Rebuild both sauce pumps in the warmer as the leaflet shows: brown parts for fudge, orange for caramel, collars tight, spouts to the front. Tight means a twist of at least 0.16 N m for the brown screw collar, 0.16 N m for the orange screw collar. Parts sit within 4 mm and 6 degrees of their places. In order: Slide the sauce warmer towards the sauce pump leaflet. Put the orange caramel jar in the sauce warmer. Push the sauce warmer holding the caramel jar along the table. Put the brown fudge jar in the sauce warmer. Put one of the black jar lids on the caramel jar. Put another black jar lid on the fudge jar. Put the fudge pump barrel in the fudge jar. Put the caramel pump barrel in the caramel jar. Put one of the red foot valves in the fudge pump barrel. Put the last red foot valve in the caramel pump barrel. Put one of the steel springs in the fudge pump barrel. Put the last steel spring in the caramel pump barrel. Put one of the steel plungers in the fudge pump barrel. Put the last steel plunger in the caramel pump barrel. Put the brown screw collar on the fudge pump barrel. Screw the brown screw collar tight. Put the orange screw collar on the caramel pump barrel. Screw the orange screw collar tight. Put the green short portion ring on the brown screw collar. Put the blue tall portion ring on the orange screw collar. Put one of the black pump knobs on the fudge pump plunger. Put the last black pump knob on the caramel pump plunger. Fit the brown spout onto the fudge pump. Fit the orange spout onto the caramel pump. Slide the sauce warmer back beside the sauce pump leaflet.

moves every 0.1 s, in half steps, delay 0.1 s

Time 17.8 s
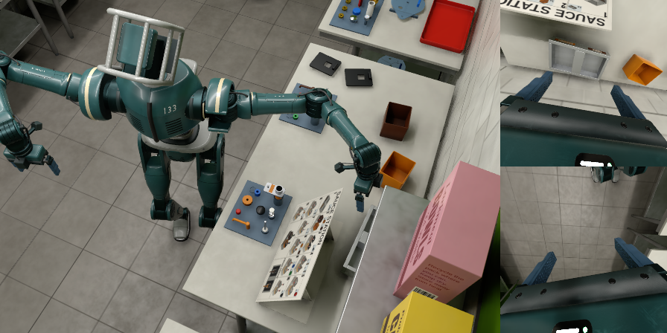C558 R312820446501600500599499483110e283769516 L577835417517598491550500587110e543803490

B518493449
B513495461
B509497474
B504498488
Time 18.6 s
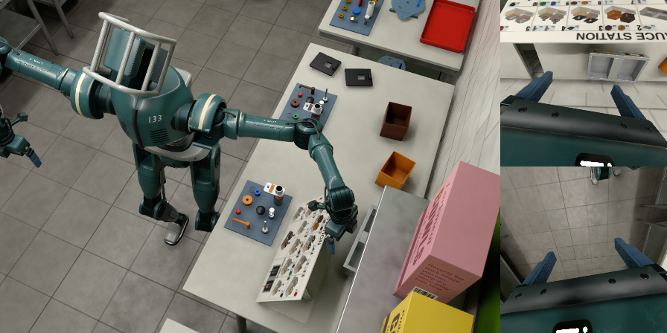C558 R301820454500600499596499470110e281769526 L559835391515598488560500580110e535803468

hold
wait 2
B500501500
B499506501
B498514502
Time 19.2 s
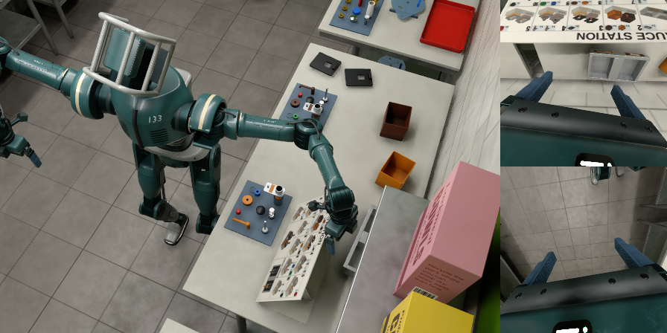C558 R301820454500600500596499470110e282769526 L559834391515598488561500580110e536803468

B497522503
B496527503
B496527503
B497523503
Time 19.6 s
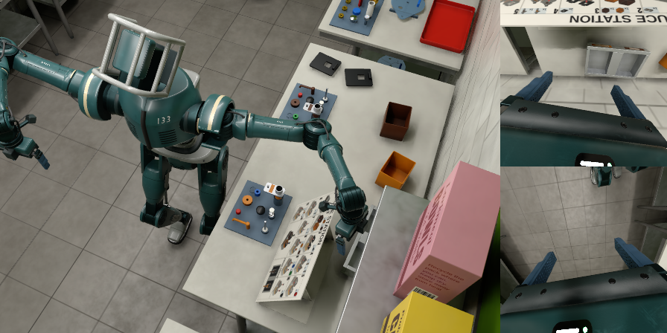C558 R311820451500600500596500471110e292769523 L571835391515598488560500580110e547803467

B498515502
B499506501
hold
hold
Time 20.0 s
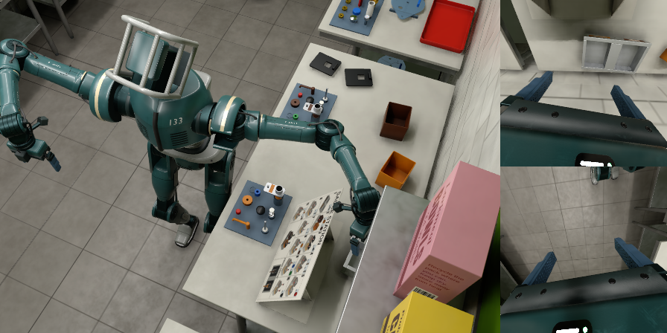C558 R317820450500600500596500472110e296769522 L577835391515598488559500580110e551803467

hold
hold
hold
hold
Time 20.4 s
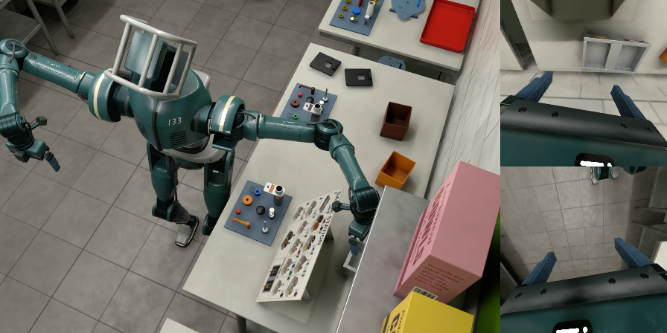C558 R317820450500600500596500472110e296769522 L576835391515598488559500580110e551803467

L507502508500498500472
L520506519502496501500
L534512535503492504500
L545518548503490504500
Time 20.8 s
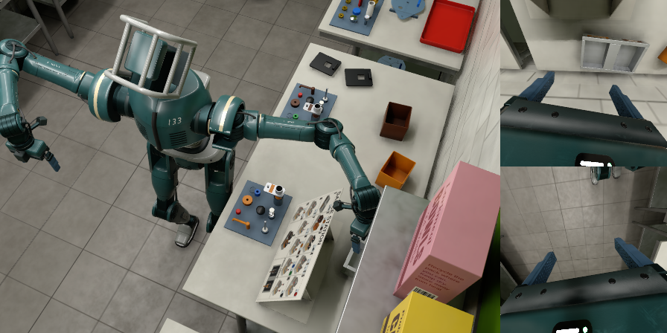C558 R317820450500600500596500472110e296769522 L579836393515598490558500582094e551803470

L551524555503488504500
L551528555503488504500
L552538549503490504500
L550550543502492501500e501508521
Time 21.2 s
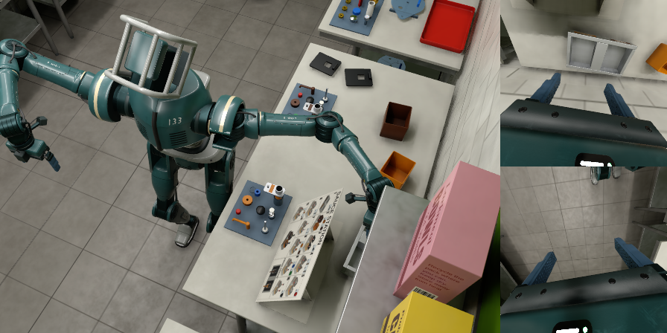C558 R317820450500600500596499472110e296769522 L590841405513599493550500586082e552803476

L541558534500494500500
L532560525
L523546516500498500500
L514530512
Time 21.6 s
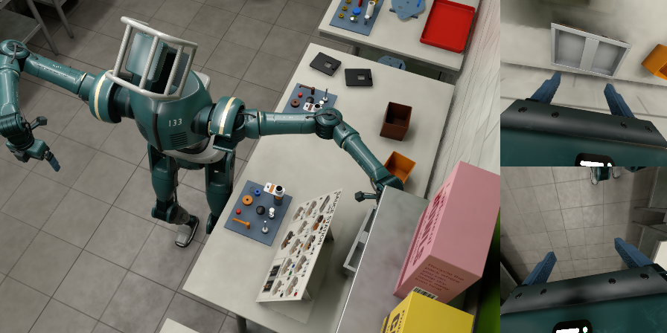C558 R317820450500600499596499472110e296770522 L598853411512599493547500588082e552804479

L504514504
L501504503
hold
hold
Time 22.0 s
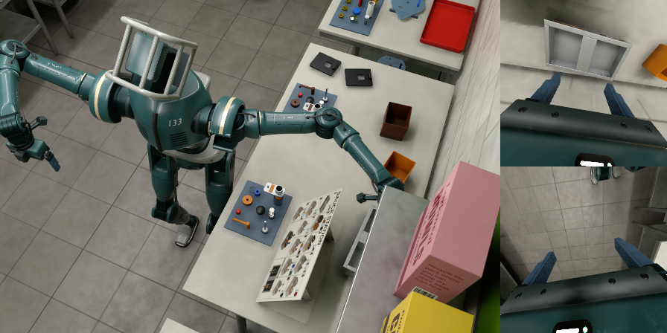C558 R317820450500600500596500472110e296770522 L600857413513599494547500588082e552804480

hold
Le500488500
Le498474499
Le498470499
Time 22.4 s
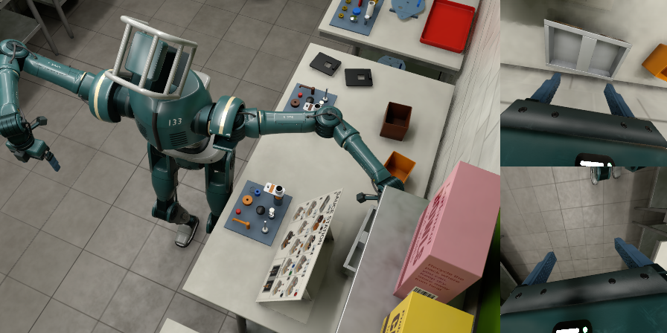C558 R317820450500600500596500472110e296770522 L600857413513599494547500588082e551801480

Le497472496
Le497468496
Le496472496
Le496470494
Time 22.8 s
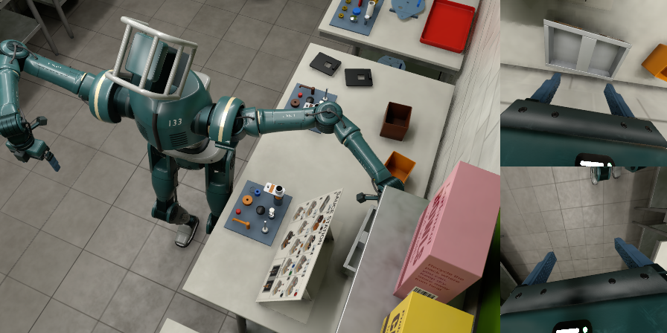C558 R317820450500600500596500472110e296770522 L600857413513599494547500588082e551795479

Le495472493
Le495468493
Le494472490
Le492472489
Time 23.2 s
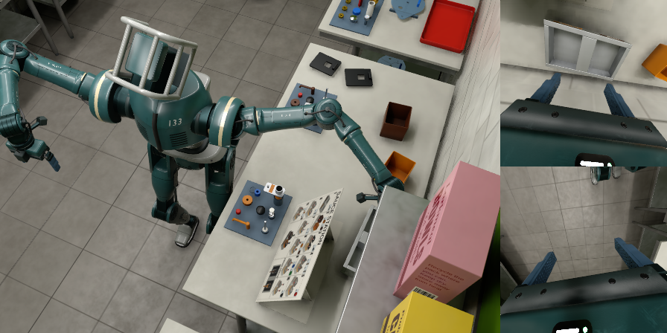C558 R317820450500600500596500472110e296770522 L600857413513599494547500588082e550789477

hold
hold
hold
hold
L501510498
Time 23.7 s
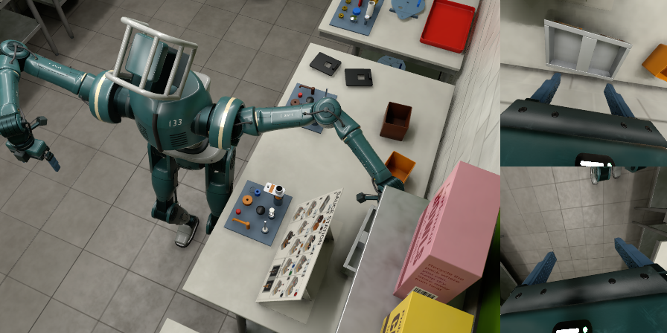C558 R317820450500600500596500472110e297770522 L600857413513599494547500588082e549787476

L503524499
L504542497
L506558496
L506568496
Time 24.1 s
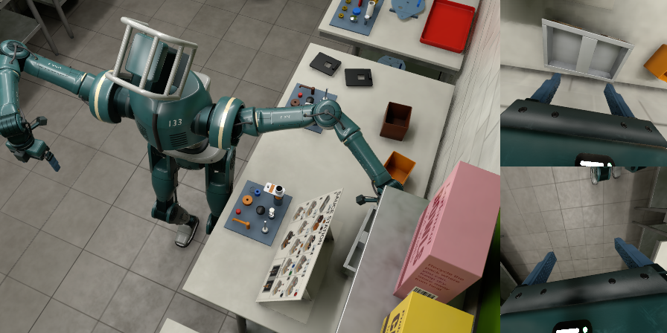C558 R317820450500600500596500472110e297770522 L601863413513599494547500588082e550790473

L505572498
L505570498
L505568498
L507570499
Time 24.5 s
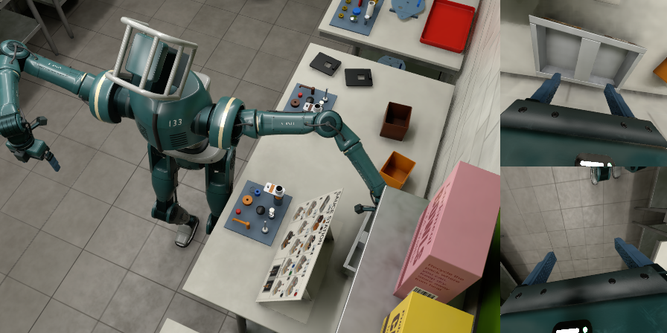C558 R317820450500600500596499472110e297770522 L602879412512599494547500588082e550796468

L507572499
L506572496
L506572496
L505570498
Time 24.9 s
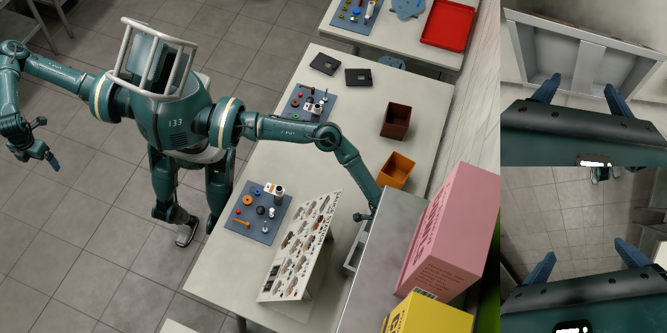C558 R317820450500600500596499472110e297770522 L603895411512599494547500588082e549805460

L503564499
L502548501
L501528503
L502510501498500499500
